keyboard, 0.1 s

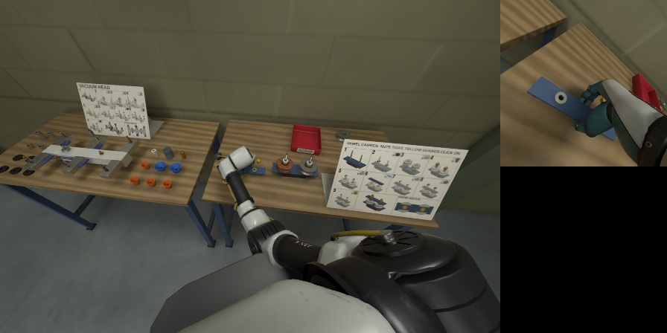R -33 667 543, 0 100 0, 13 0 99, 35, tips 15 21 124, 24 70 125, 6 70 125, -10 42 56, -22 42 51. Base. Head -22 50. Camera 692, 0 77 64, 100 0 0

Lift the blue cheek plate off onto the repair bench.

> f1 x15 thumb 0 -5 2 index 1 3 1 middle 0 1 0
